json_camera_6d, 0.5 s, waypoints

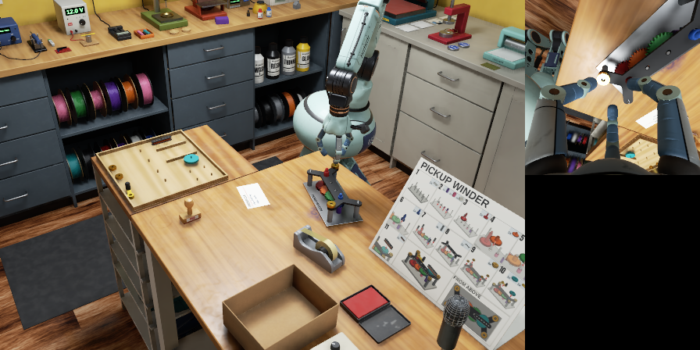R 233 -66 1696, -2 83 55, -84 29 -46, 49, tips 0 -34 147, 28 16 146, -28 16 146. Base. Camera 1824, 1 -83 -56
{"arm": {"position": [0.233, -0.066, 1.696], "rotation": [0.541, 0.471, -0.697, -0.841, 0.287, -0.459], "gripper": 0.049, "thumb": [0.000, -0.034, 0.147], "index": [0.028, 0.016, 0.146], "middle": [-0.028, 0.016, 0.146]}, "base": [0.000, 0.000, 0.000]}

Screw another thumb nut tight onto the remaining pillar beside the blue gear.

{"arm": {"position": [0.214, -0.063, 1.664], "rotation": [0.764, 0.362, -0.534, -0.645, 0.413, -0.643], "gripper": 0.040, "thumb": [0.000, -0.029, 0.146], "index": [0.025, 0.015, 0.146], "middle": [-0.025, 0.014, 0.146]}, "base": [0.000, 0.000, 0.000]}
